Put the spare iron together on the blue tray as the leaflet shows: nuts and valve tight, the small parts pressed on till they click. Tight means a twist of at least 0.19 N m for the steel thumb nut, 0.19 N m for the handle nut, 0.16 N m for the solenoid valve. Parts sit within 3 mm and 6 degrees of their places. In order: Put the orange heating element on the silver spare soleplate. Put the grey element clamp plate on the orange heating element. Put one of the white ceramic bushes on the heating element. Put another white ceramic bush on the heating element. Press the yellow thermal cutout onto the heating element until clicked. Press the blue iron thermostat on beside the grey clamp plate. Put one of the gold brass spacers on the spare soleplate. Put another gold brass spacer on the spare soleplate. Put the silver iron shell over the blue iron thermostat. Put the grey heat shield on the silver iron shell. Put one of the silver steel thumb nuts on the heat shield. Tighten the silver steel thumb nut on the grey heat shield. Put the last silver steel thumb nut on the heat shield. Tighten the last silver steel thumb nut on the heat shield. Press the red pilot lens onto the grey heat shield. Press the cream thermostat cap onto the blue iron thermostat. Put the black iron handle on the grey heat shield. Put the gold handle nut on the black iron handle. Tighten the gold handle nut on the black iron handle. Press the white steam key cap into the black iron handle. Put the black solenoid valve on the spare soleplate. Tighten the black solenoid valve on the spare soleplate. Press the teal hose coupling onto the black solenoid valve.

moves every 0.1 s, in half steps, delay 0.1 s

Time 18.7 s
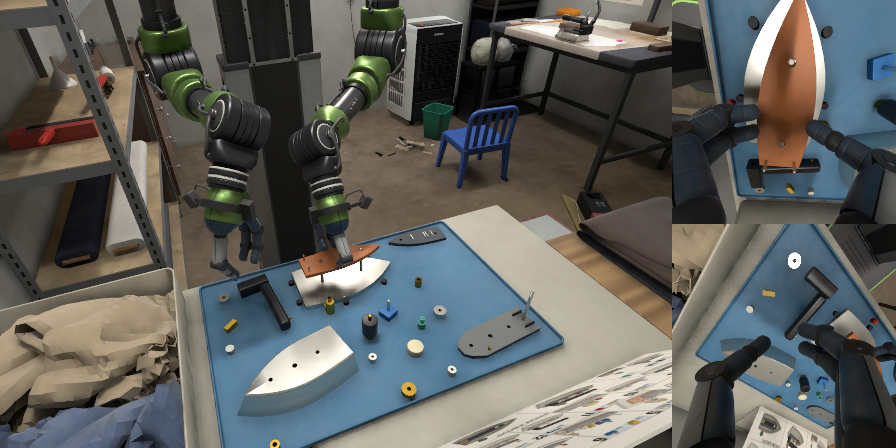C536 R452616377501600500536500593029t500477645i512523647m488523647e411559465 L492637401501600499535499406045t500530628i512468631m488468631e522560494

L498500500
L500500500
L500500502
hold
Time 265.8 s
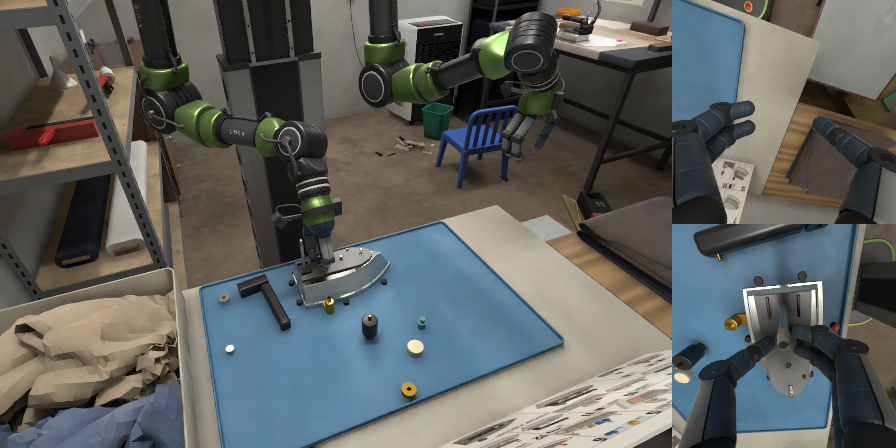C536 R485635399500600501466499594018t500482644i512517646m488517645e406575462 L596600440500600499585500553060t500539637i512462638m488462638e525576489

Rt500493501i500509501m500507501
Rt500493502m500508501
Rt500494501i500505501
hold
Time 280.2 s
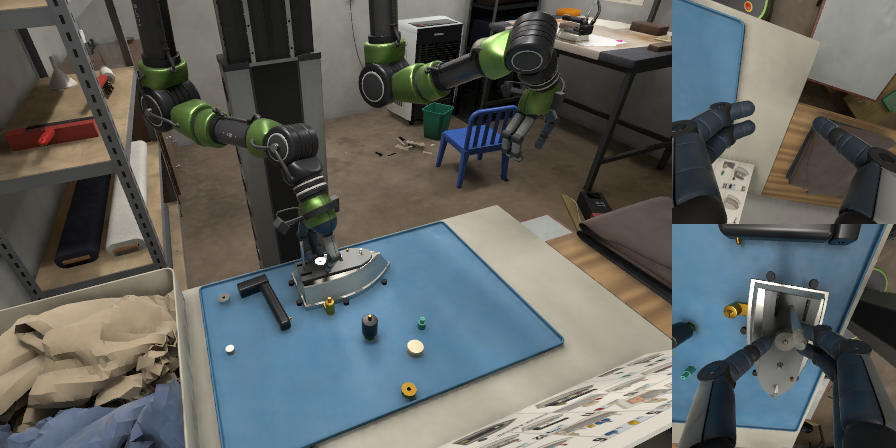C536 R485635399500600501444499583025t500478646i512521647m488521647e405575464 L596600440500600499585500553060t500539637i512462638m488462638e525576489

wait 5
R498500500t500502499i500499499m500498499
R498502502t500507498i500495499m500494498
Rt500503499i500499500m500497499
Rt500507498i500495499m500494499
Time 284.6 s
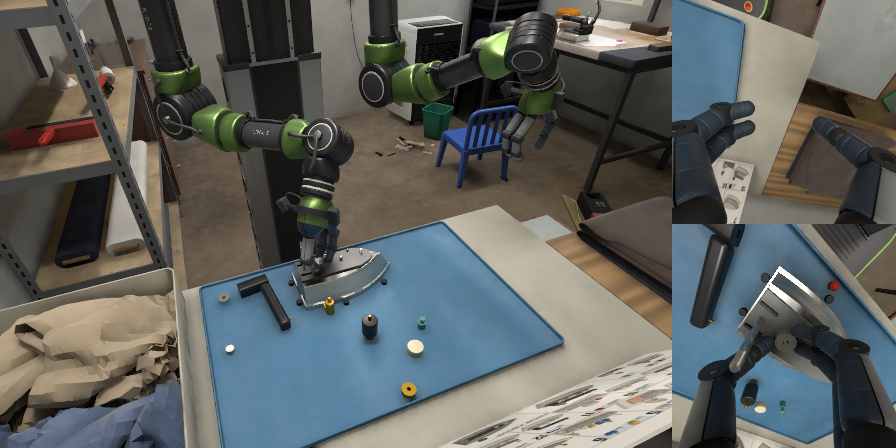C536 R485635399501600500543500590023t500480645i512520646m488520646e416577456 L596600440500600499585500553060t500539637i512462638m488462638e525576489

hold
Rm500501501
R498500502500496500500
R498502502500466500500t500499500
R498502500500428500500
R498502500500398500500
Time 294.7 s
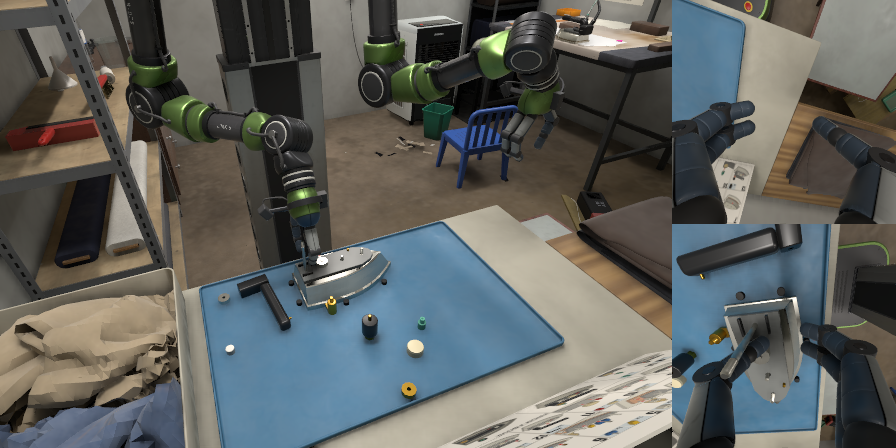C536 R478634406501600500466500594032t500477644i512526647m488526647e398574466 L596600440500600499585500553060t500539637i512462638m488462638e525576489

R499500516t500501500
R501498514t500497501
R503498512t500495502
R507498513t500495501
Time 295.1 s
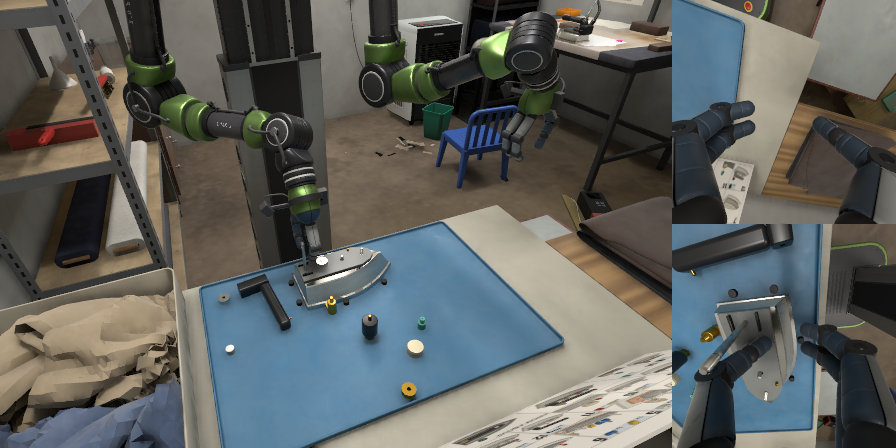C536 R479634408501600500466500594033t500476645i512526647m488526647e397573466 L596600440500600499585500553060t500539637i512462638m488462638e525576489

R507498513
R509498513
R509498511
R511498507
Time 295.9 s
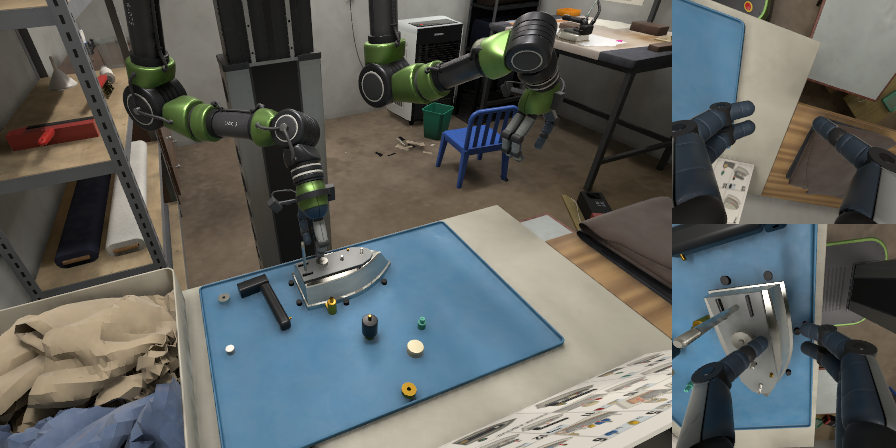C536 R483634411501600500466500594036t500473645i512526647m488526647e398574463 L596600440500600499585500553060t500539637i512462638m488462638e525576489

R512498499
R512498499
R512498497
R510500497
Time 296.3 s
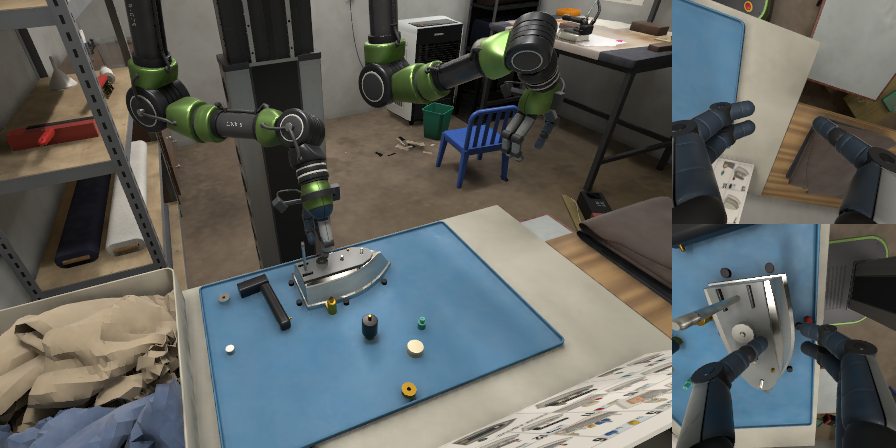C536 R485634411501600500466500594035t500473645i512526647m488526647e400574462 L596600440500600499585500553060t500539637i512462638m488462638e525576489

R507500493
R505500490
R505498488
R505498488
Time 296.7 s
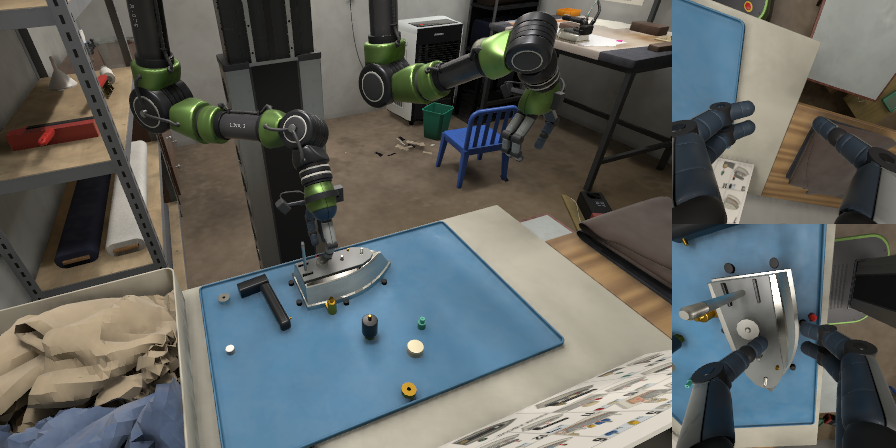C536 R487634409501600501466500594034t500474645i512526647m488526647e402575462 L596600440500600499585500553060t500539637i512462638m488462638e525576489

R501500488
R497500488t500498501
R495500487t500496501
R493502485
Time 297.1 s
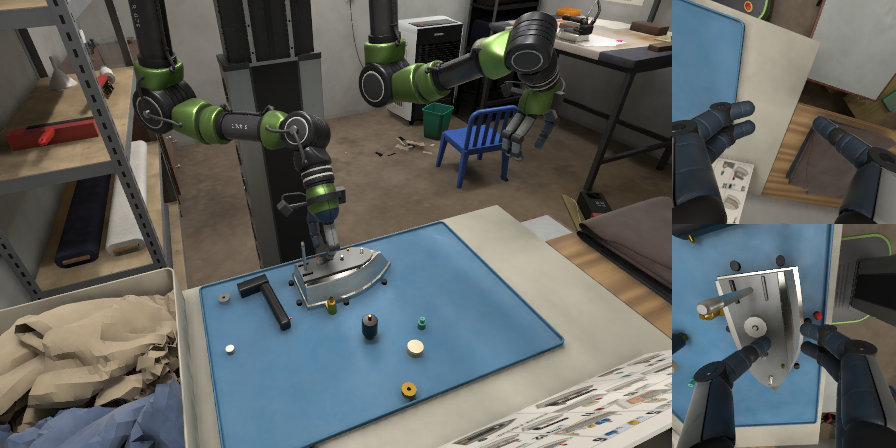C536 R487634407501600501466500594030t500478644i512526647m488526647e404575461 L596600440500600499585500553060t500539637i512462638m488462638e525576489

R498500500500500500500t500492502
R496500504t500490502
Rt500488503
Rt500491502
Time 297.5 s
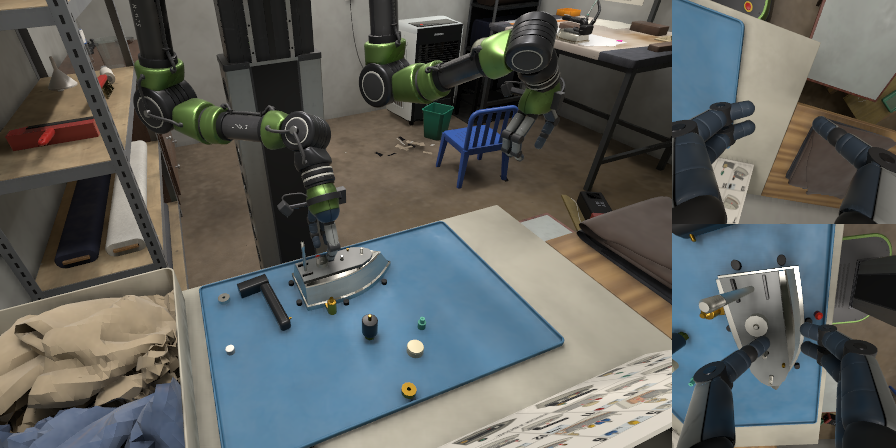C536 R487634407501600501465500594038t500471646i512526647m488526647e403575461 L596600440500600499585500553060t500539637i512462638m488462638e525576489

Rt500494501
hold
Rt500500499
R500500502500502500500t500502499
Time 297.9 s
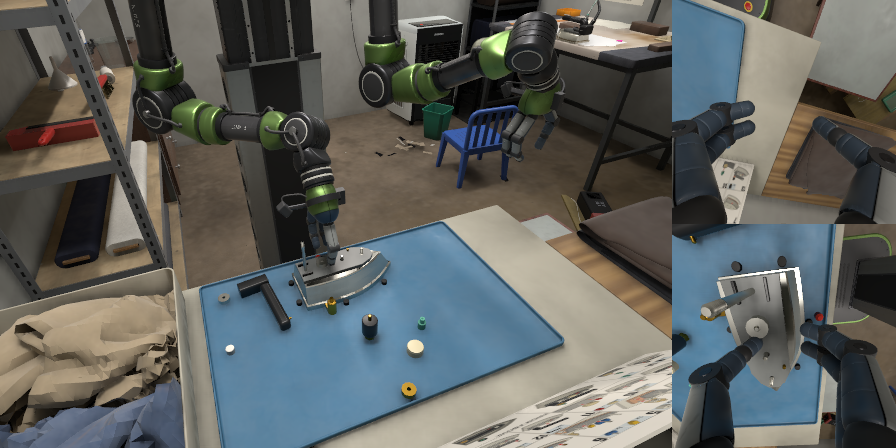C536 R487634407501600501466500594042t500467646i512526647m488526647e403575461 L596600440500600499585500553060t500539637i512462638m488462638e525576489

R506502501t500503499
R505504490t500504499
R500502476500502500500t500504500
R489500469t500503500
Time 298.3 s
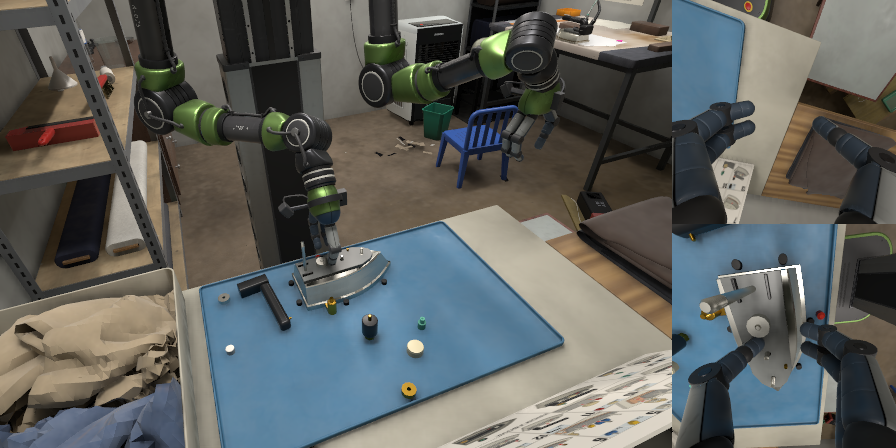C536 R488635406501600501467499594038t500471646i512526647m488526647e405575461 L596600440500600499585500553060t500539637i512462638m488462638e525576489

R479498470t500502500
R478498480
R485498489
hold
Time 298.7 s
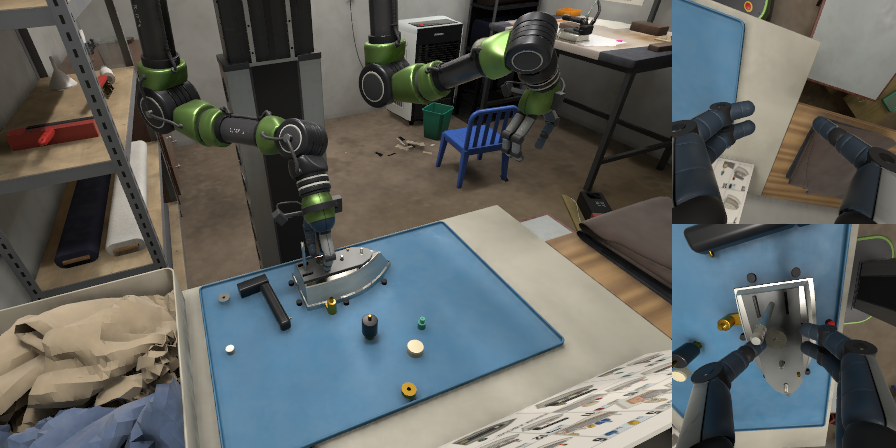C536 R485635401501600501467499594037t500472646i512526647m488526647e405575462 L596600440500600499585500553060t500539637i512462638m488462638e525576489

Rt500501500
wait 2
R500502496
R501504488
R503504486
R501502492
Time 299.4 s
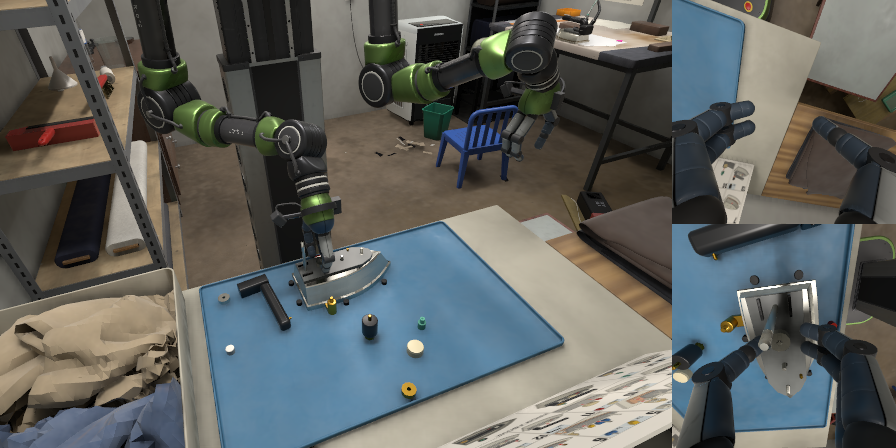C536 R485635400501600501467499594036t500473646i512526647m488526647e406575462 L596600440500600499585500553060t500539637i512462638m488462638e525576489

hold
hold
hold
R498502502498500500500
R498502502498496500500t500505500i500496500m500496500
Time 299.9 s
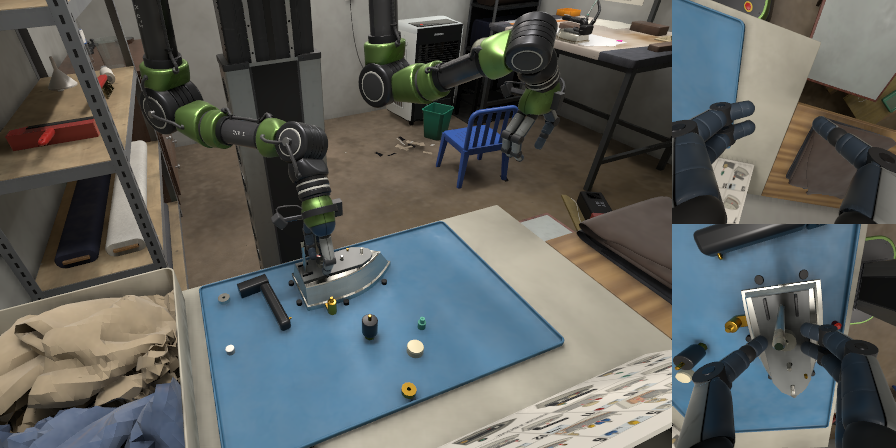C536 R485635399501600501467499594036t500473646i512526647m488526646e407576461 L596600440500600499585500553060t500539637i512462638m488462638e525576489

R498500502498470500500i500495500m500495500
R500500502500448500500t500501500i500499500m500499500
R500502500500452500500t500507498i500495499m500496499
R500504500t500507498m500496499
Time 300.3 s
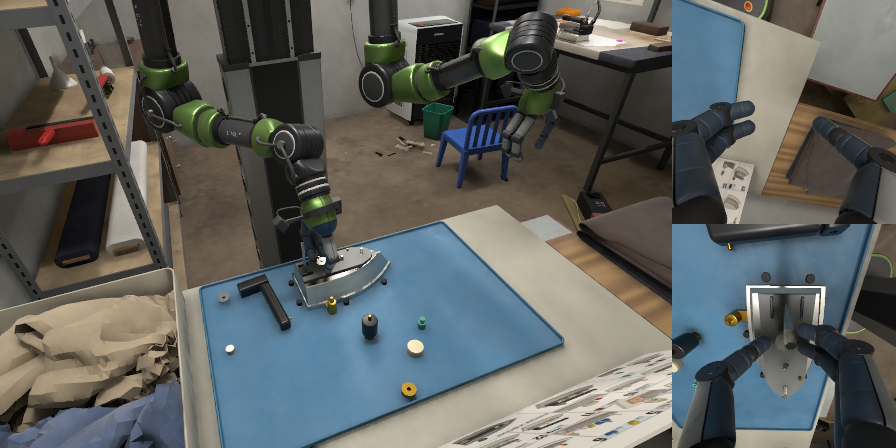C536 R485635399500600501445499584026t500479645i512522646m488522646e406575463 L596600440500600499585500553060t500539637i512462638m488462638e525576489

Rt500507498i500495499m500495499
Rt500505498i500495499m500496499
Rt500505499i500495499m500496499
Rt500495502i500503501m500502501
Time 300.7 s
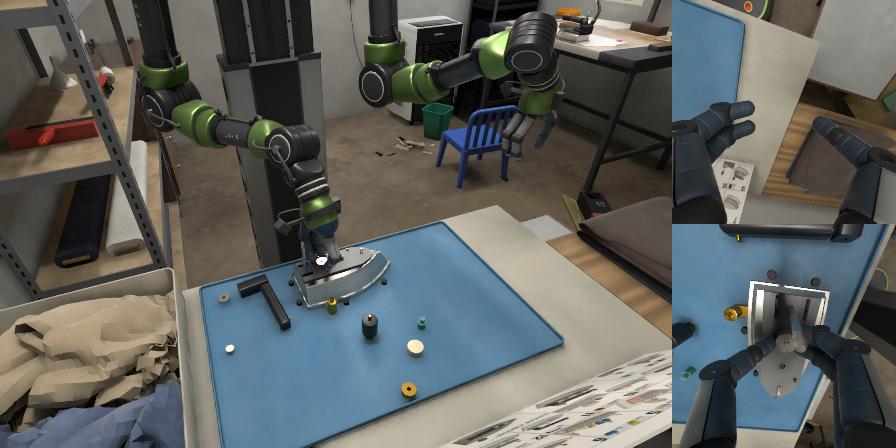C536 R485635399500600501444499583017t500484643i512517645m488518645e406575463 L596600440500600499585500553060t500539637i512462638m488462638e525576489

R498500502
hold
R498500502m500502501
Ri500501501
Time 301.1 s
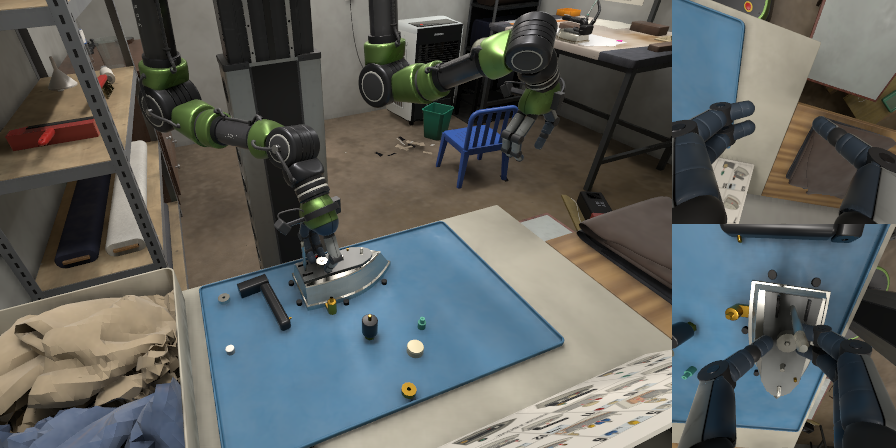C536 R485635399500600501444500583025t500478645i512521646m488521646e406575463 L596600440500600499585500553060t500539637i512462638m488462638e525576489

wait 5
R500500504500498500500t500503499i500497499m500498499
R500498504t500511496i500491497m500492497
Rt500518493i500486495m500486495
R500496504500498500500t500518492i500486495m500486495
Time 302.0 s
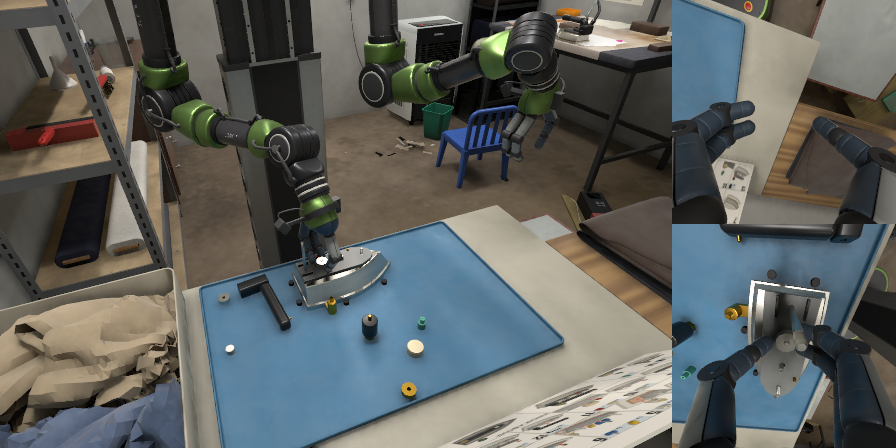C536 R485635399500600501443499582015t500484643i512516645m488516645e406575463 L596600440500600499585500553060t500539637i512462638m488462638e525576489

Rt500510497i500492498m500492498
Rt500508497i500493498m500494498
Rt500508498i500494499m500495499
Rt500509497i500493498m500494499
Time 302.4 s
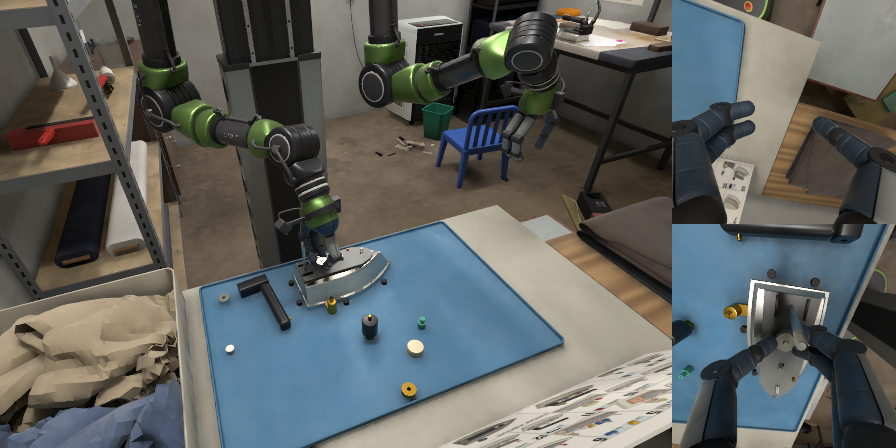C536 R485635399500600501443499582014t500484644i512515646m488515645e405575463 L596600440500600499585500553060t500539637i512462638m488462638e525576489

R500498502t500517492i500487495m500488496
Rt500519491i500486494m500486495
Rt500521490i500484494m500485494
Rt500520491
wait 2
R498498502500524500500
R498498502500548500500
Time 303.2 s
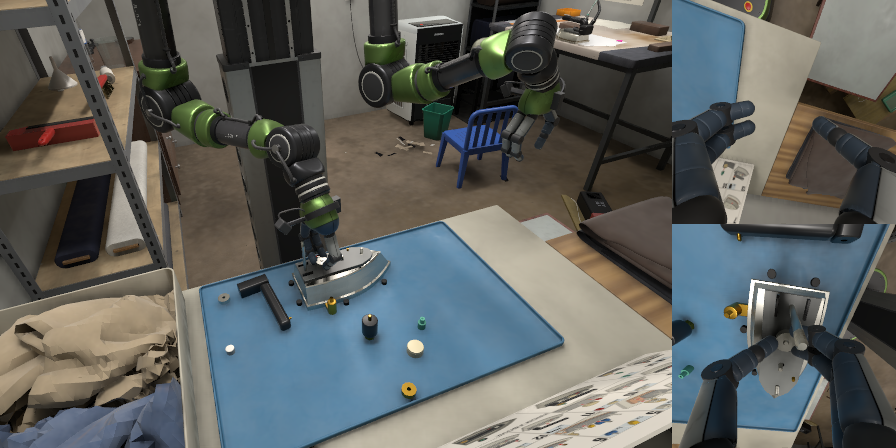C536 R485635399500600501445499583012t500485643i512514646m488514645e406575463 L596600440500600499585500553060t500539637i512462638m488462638e525576489

R498498502498564500500
R500498502498570500500
R500498502498572498500
R502498502500570498500i500488495m500482493
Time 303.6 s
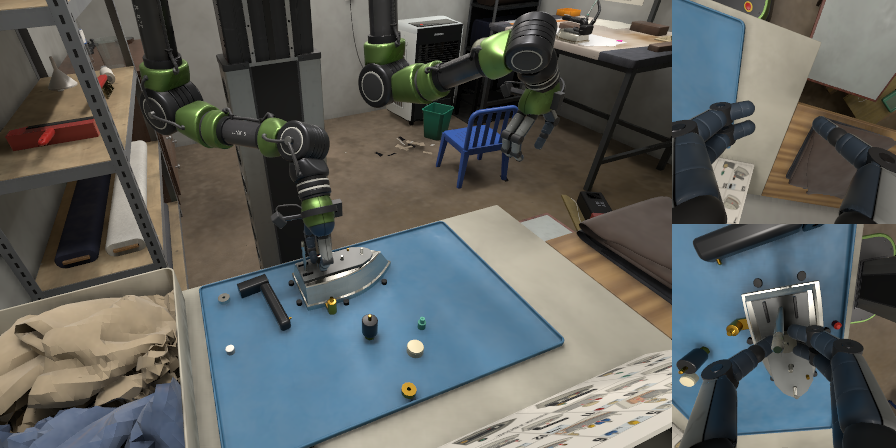C536 R485635399500600501481499598012t500485644i512511645m488516646e408576460 L596600440501600499585500553060t500539637i512462638m488462638e525576489

R504498502500556500500
R506496503500540500500i500491496m500480492
R504498502498528500500
R504498502498526500500
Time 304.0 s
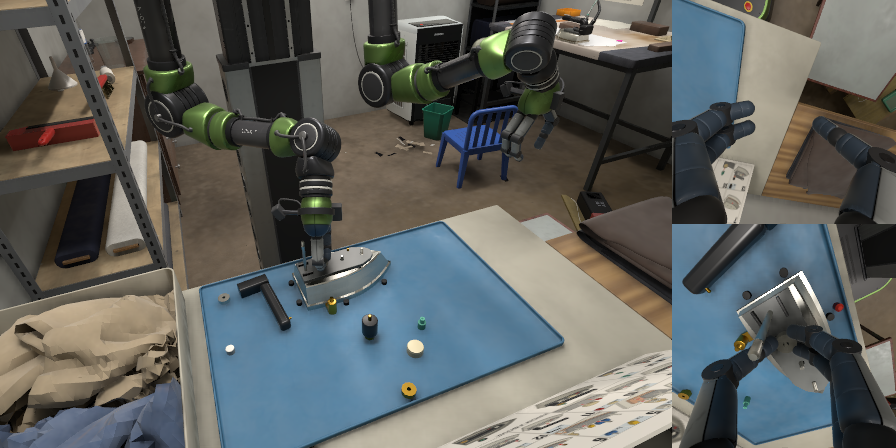C536 R485635399501600501510499599011t500485644i512512645m488515646e411576458 L596600440500600499585500553060t500539637i512462638m488462638e525576489

R502498502500524500500
R502498502500528500500
R502496502500540500500
R502496502500552500500
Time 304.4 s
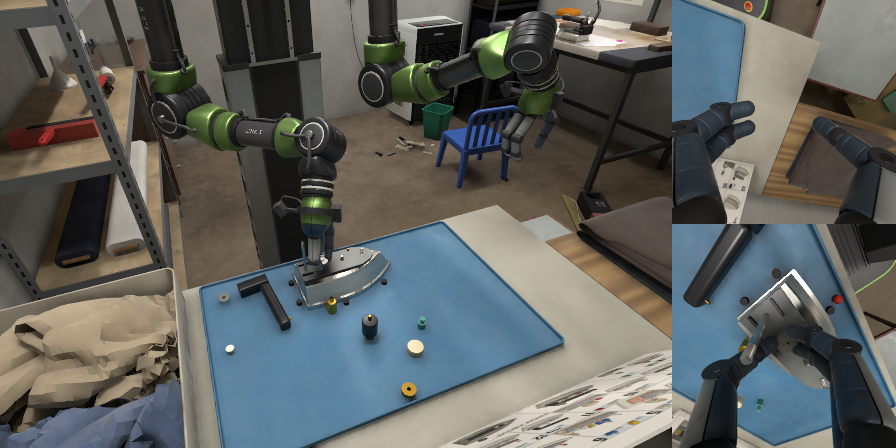C536 R485635399501600501525499597011t500485644i512511645m488516646e414576457 L596600440500600499585500553060t500539637i512462638m488462638e525576489

R502496502500542500500
R500498502500492500500
hold
hold
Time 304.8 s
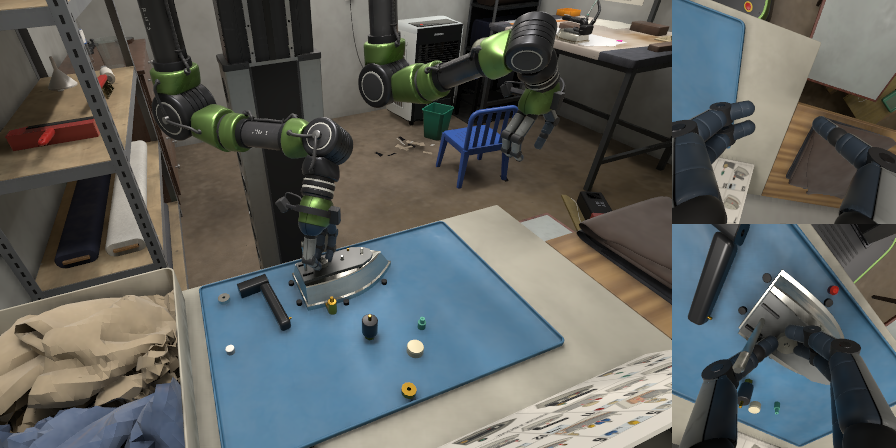C536 R484635399500600501531499595011t500485644i512510645m488517646e414576456 L596600440500600499585500553060t500539637i512462638m488462638e525576489

hold
hold
R502498502500510500500
R502498502500518500500
R502498502500526500500i500493497m500480491
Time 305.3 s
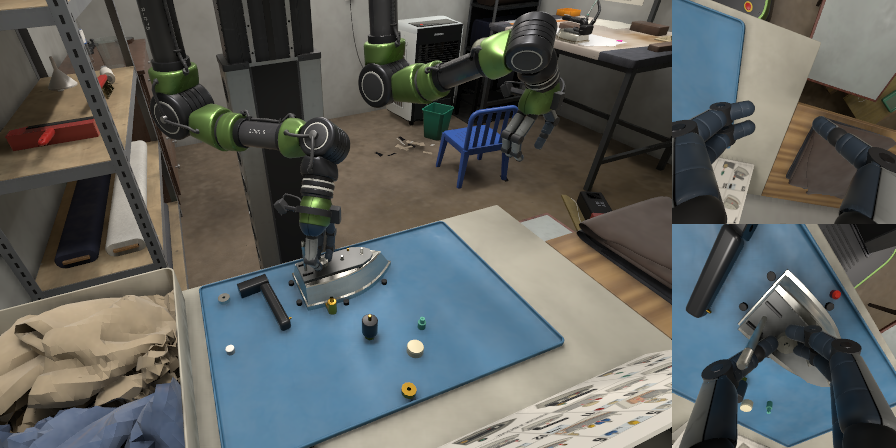C536 R485635399500600501532499595011t500485644i512510645m488517646e415576456 L596600440500600499585500553060t500539637i512462638m488462638e525576489

R502498502498526500500
R502498500498520500500
R502498500m500478490
hold
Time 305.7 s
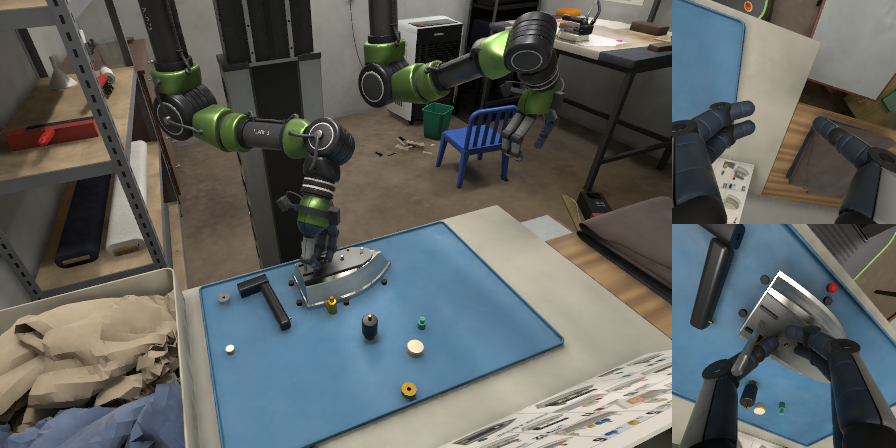C536 R484635400500600500545500589010t500486643i512509644m488517646e416577455 L596600440500600499585500553060t500539637i512462638m488462638e525576489

hold
R500500502500500500500
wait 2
Ri500496498
Rt500516493m500481492
Rt500507497i500499499m500492497
Rt500499500i500501500m500501500
Rt500498500i500502500m500502500
Rt500495501i500505501m500504501
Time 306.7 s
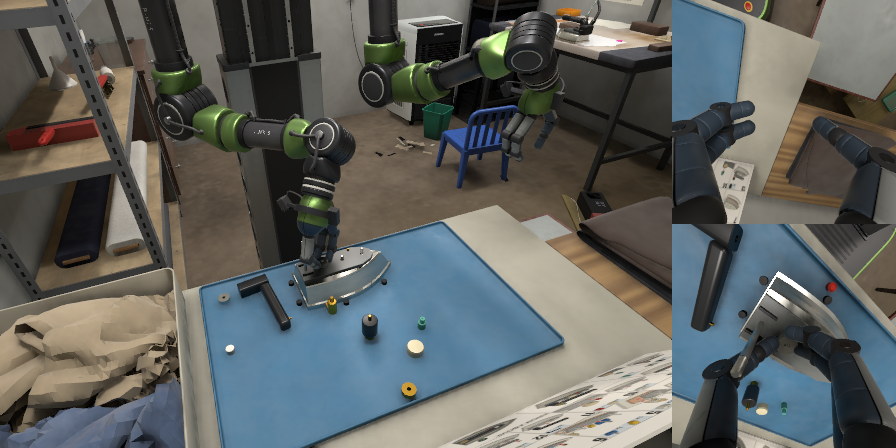C536 R484635400500600500545500589010t500486643i512509644m488517646e416577455 L596600440500600499585500553060t500539637i512462638m488462638e525576489

Ri500506500m500502500
Ri500506501m500501500
Rt500498501i500505501
Rt500498501i500505502
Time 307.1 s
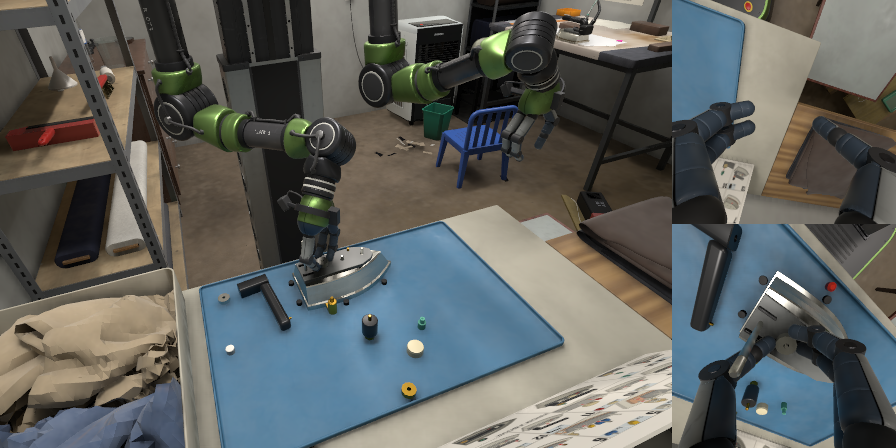C536 R485635400500600500545500589018t500482644i512515645m488520646e417577455 L596600440500600499585500553060t500539637i512462638m488462638e525576489

Rt500498501
Rt500498501i500503501
Rt500497501
hold
Ri500501500
hold
R502500500m500501501
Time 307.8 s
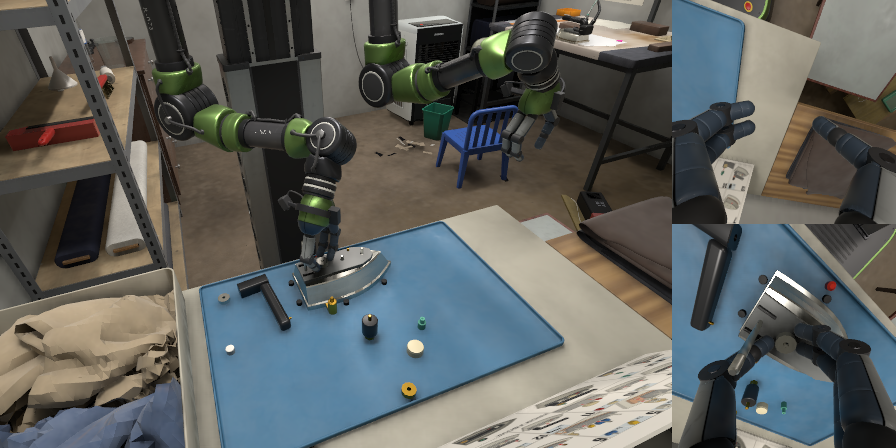C536 R485635400500600500545500589023t500480645i512520646m488520646e417577455 L596600440500600499585500553060t500539637i512462638m488462638e525576489

R506498499500498498500
R508498499500468498500i500501500
R506498501500430498500
R502500502500398498500
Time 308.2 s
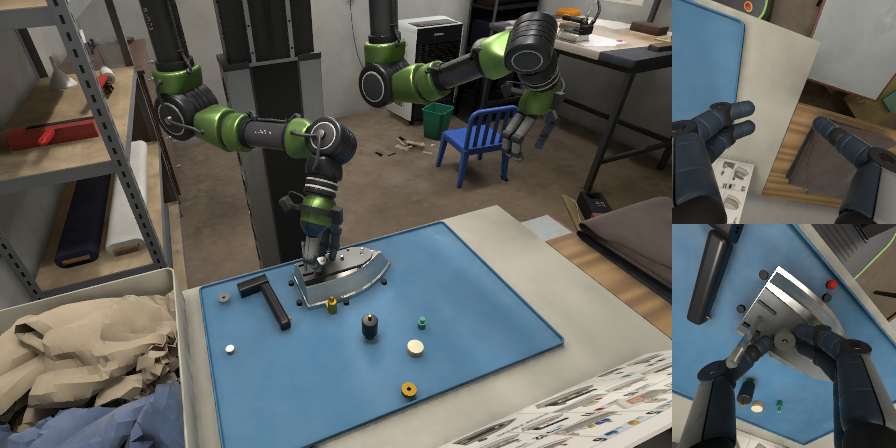C536 R486635399500600501522499598025t500478645i512521646m488521647e415577456 L596600440500600499585500553060t500539637i512462638m488462638e525576489

R500498504500386498500
R498498502498382498500
R500498500498384498500
R502500498496414498500
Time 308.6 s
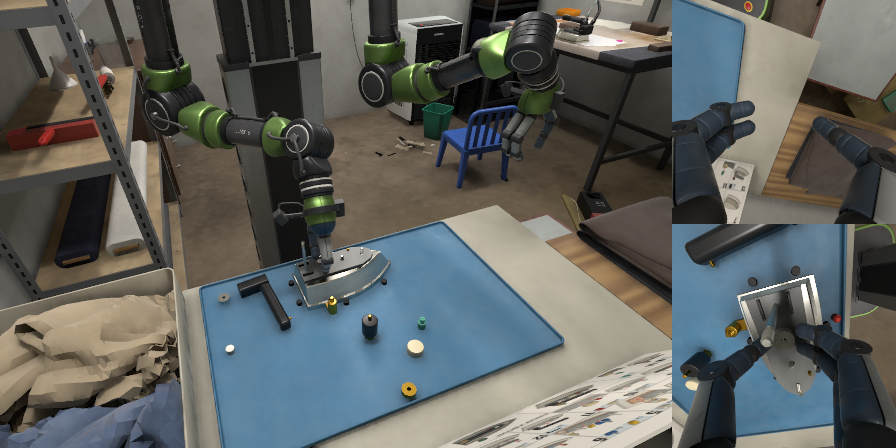C536 R486635400500600502461498592026t500478645i512521646m488521647e407576461 L596600440500600499585500553060t500539637i512462638m488462638e525576489

R502500498498452498500
R500502502
hold
hold
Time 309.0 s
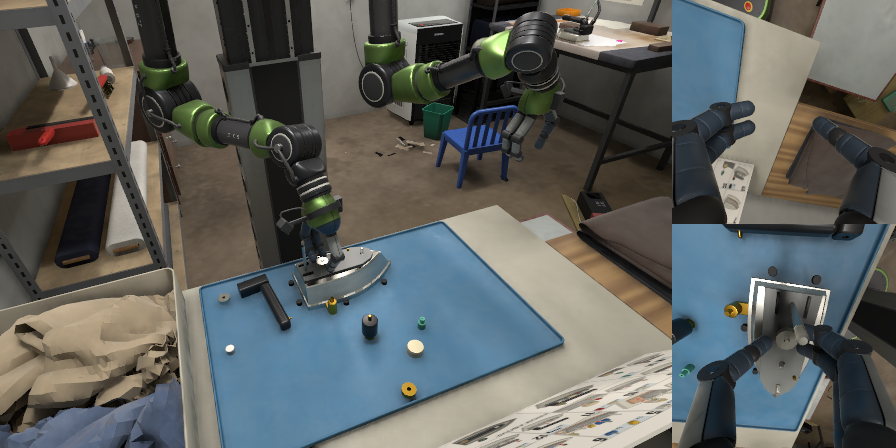C536 R486635399500600501443499582026t500478645i512521646m488521647e406575463 L596600440500600499585500553060t500539637i512462638m488462638e525576489

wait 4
R496500500m500499500
R494500499t500508498i500495499m500493498
Rt500516494i500489497m500487496
Rt500520491i500485494m500484494
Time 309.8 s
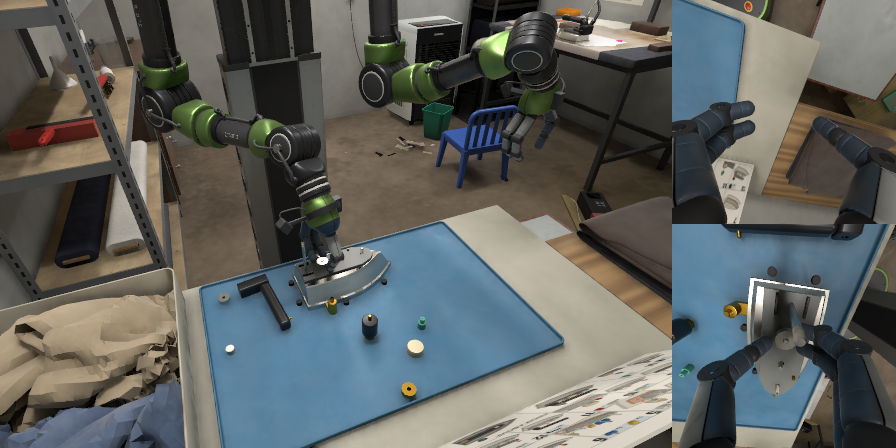C536 R486635399500600501443499582016t500484644i512517645m488516645e406575463 L596600440500600499585500553060t500539637i512462638m488462638e525576489

R498498502t500513495i500490497m500490497
Rt500506498i500495499m500495499
Rt500503500i500498500m500498500
Ri500498500
Rt500503500i500499500m500499500
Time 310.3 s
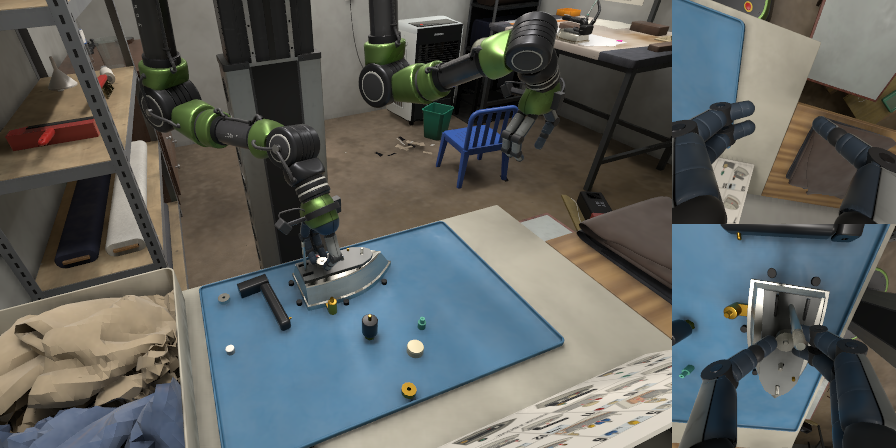C536 R486635399500600501443499582014t500485644i512516645m488515645e405575463 L596600440500600499585500553060t500539637i512462638m488462638e525576489

Rt500508497i500495498m500495498
Rt500516493i500489496m500489496
Rt500521490i500485494m500484494
Ri500485494m500485494
Rt500520490i500484494m500484493
hold
Ri500485494
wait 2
R498500502500524498500
R498500502500548498500
R498500502498564498500
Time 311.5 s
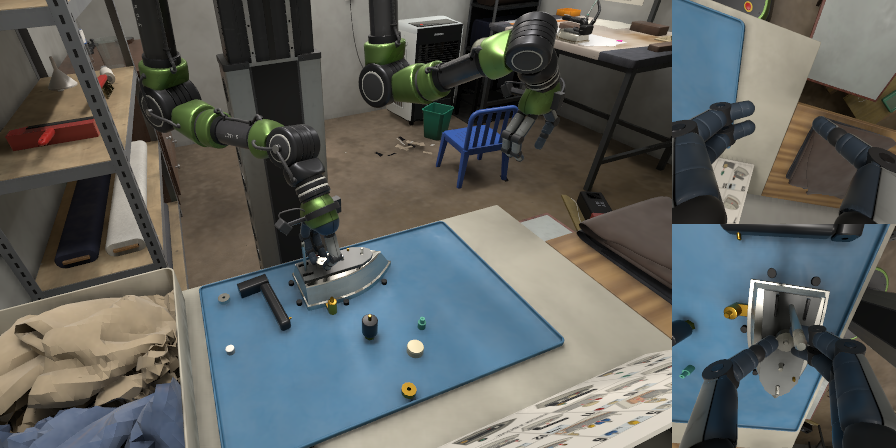C536 R486635399501600501452499588012t500485644i512515645m488514645e406575463 L596600440500600499585500553060t500539637i512462638m488462638e525576489

R498500502498570500500
R498500502500572500500
R500500502500482500500
hold
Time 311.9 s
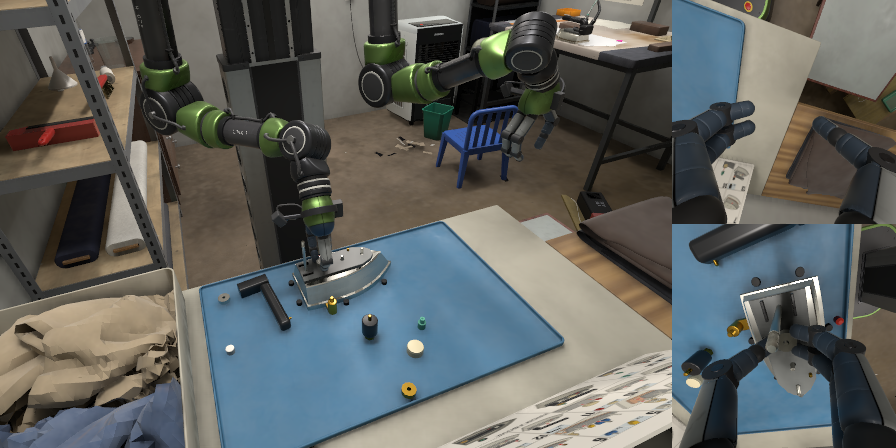C536 R485635399501600501484500599013t500485644i512515645m488515645e408576460 L596600440500600499585500553060t500539637i512462638m488462638e525576489

hold
hold
hold
R498498502500510500500
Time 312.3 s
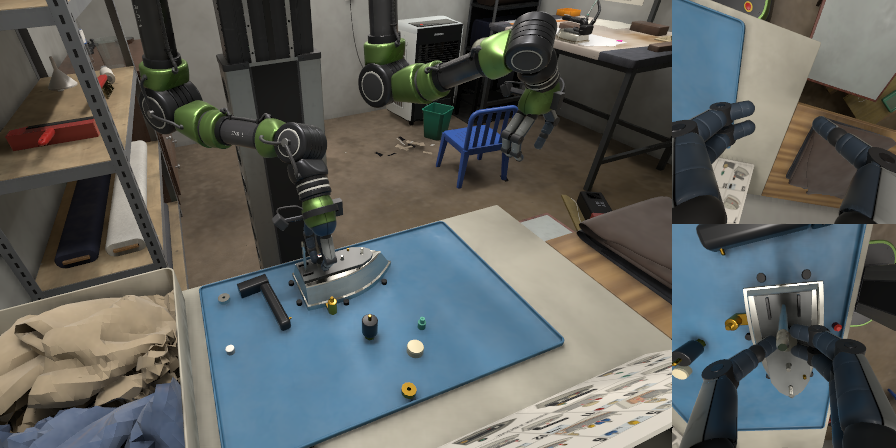C536 R486635399501600501463500593012t500485643i512515645m488514645e406576462 L596600440500600499585500553060t500539637i512462638m488462638e525576489

R498498502500518500500
R498500502500526500500
R498500502500526500500
R498500502500520500500
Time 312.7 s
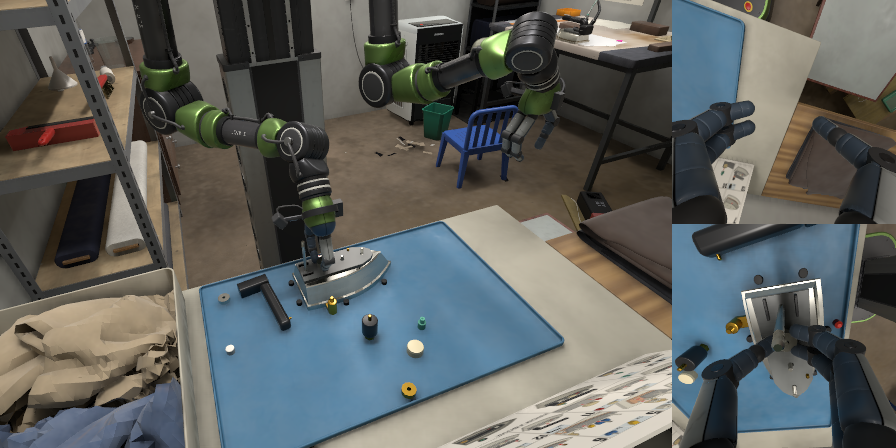C536 R485635399501600501475499597012t500485643i512515645m488514645e407576461 L596600440500600499585500553060t500539637i512462638m488462638e525576489

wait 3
Rt500515494i500489496m500487496
Rt500505498i500496499m500496499
Rt500499500i500501500m500501500
Rt500498500i500502500m500502500
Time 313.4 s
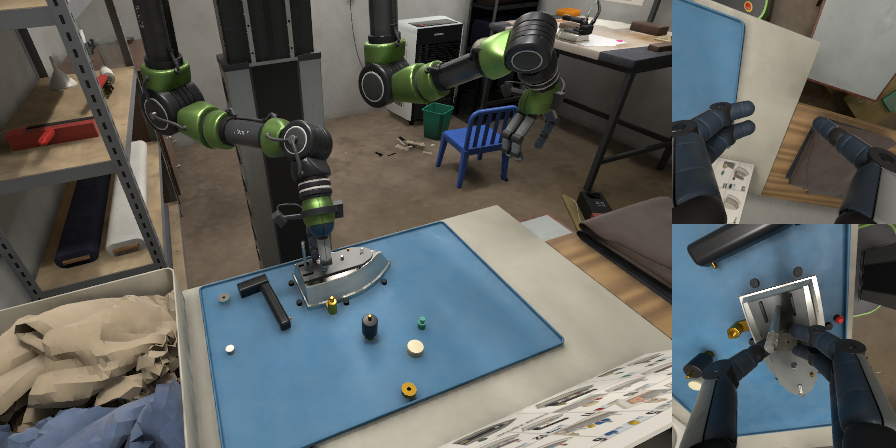C536 R485635399501600501479499598016t500483644i512516646m488516646e408576460 L596600440500600499585500553060t500539637i512462638m488462638e525576489

Rt500498500i500503500m500503500
Rt500498500i500503500m500503500
Rt500498500i500504500m500504500
Rt500497500m500504500
Rt500497501i500503501m500504501
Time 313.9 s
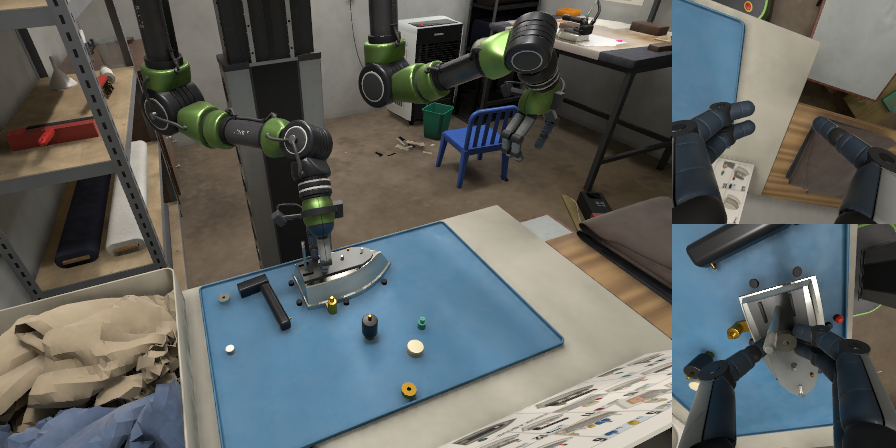C536 R485635399501600501479499598022t500480644i512520645m488520645e408576460 L596600440500600499585500553060t500539637i512462638m488462638e525576489

Rt500497501
R500496500t500497501i500502501
R500476502
R502450500
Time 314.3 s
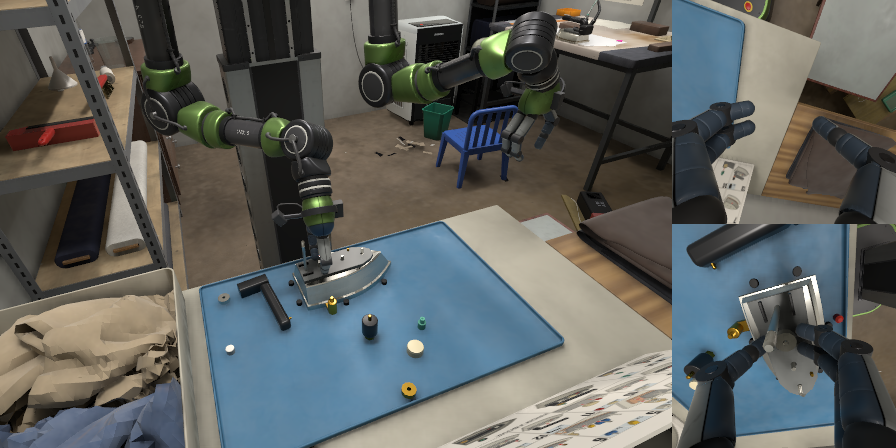C536 R486634399501600501479499598028t500477645i512522646m488522646e408576460 L596600440500600499585500553060t500539637i512462638m488462638e525576489

R500412500i500501500
R494390499500504500500m500501500
R466398495
R437426490502506500500
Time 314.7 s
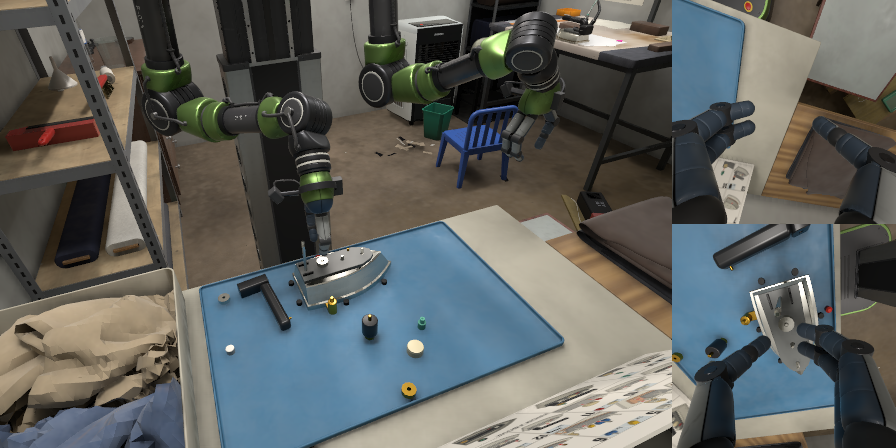C536 R483616398501600501481500598029t500477645i512523646m488523646e408576460 L596600440500600499585500553060t500539637i512462638m488462638e525576489

R411482486
R397528484502506500500
R391558484
R389566484500506502500
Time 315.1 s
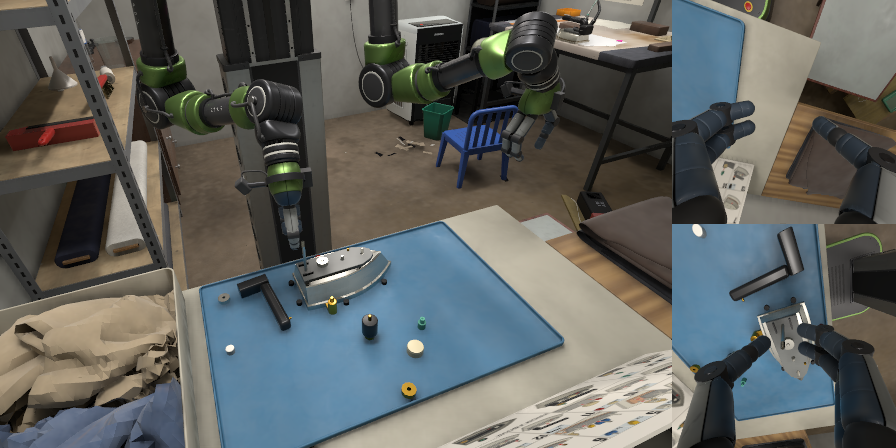C536 R466620395501600502484498599029t500477645i512523646m488523646e401574469 L596600440500600499585500553060t500539637i512462638m488462638e525576489

R389568482500506502500
R389570480500506502500
R390572478
R393570480500504500500
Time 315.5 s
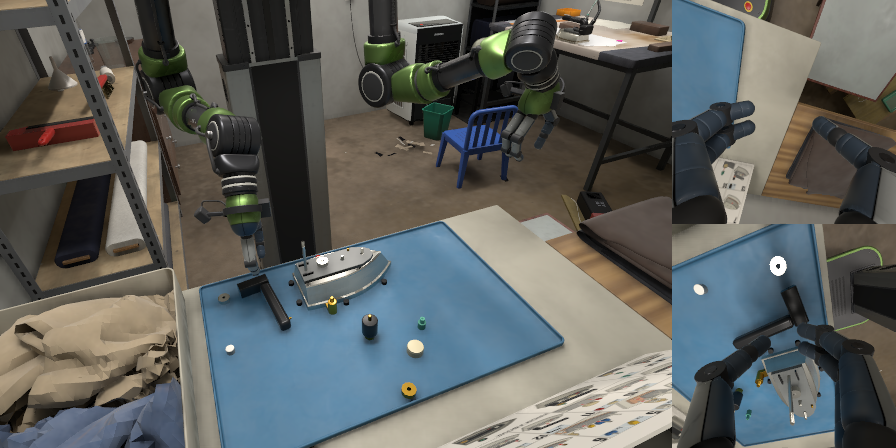C536 R446633391501600503487497599029t500477645i512523646m488523646e402571481 L596600440500600499585500553060t500539637i512462638m488462638e525576489

R411568484500504500500
R433562488498504502500
R460548494498502502500
R480530498
